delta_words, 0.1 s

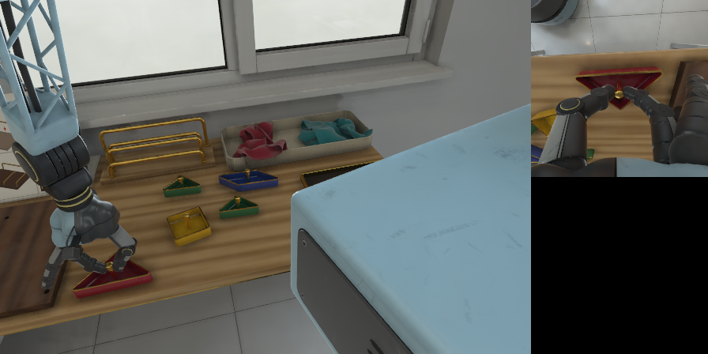R -357 558 459, 0 100 0, -99 0 -13, 9, tips 0 -18 175, 30 112 167, 0 14 178, -30 112 167. Camera 611, -3 60 80, 100 4 0

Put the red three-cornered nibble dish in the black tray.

R right 0 close 9t500519492i500492505m500473486r500492505
